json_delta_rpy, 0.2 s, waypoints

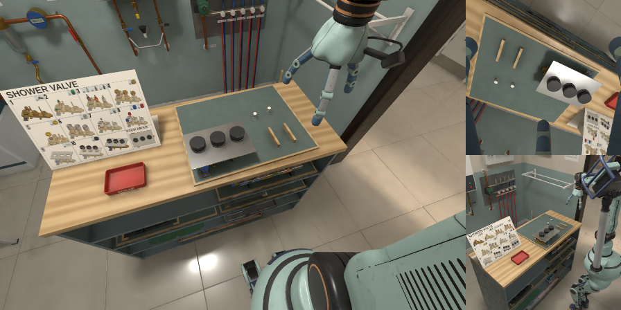R 333 -91 380, 0 0 -100, 0 100 0, 142, tips 0 -82 147, 71 41 147, -71 41 147. Base. Head -16 56. Camera 41 191 664, 54 -15 -83, -27 -96 0

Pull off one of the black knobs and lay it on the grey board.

{"arm": {"position": {"x": -0.1, "y": -0.3, "z": 0.1}}, "base": {"forward": 11.5, "left": -34.2, "turn_left": 1.2}}
